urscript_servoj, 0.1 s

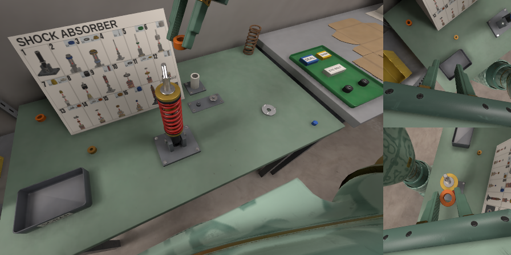R joints 121 44 -92 95 -76 104 -95, 460 -129 373, -26 49 -83, 89 45 -1, 30. L joints 136 72 -102 106 -103 106 -47, 481 342 364, 23 -26 -94, -75 -66 0, 32. Torso joints 263. Camera 163 -26 544, 50 -21 -84, -39 -92 0
servoj([2.1165, 0.7647, -1.6104, 1.6499, -1.3303, 1.8128, -1.6613]) # right
rq_move(186) # right
servoj([2.3687, 1.2559, -1.7858, 1.8455, -1.7903, 1.8439, -0.8131]) # left
rq_move(181) # left
set_torso([0.263])

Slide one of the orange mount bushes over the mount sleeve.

servoj([2.1141, 0.7072, -1.5968, 1.6316, -1.3194, 1.8330, -1.7089]) # right
rq_move(191) # right
servoj([2.3688, 1.2559, -1.7852, 1.8458, -1.7893, 1.8437, -0.8127]) # left
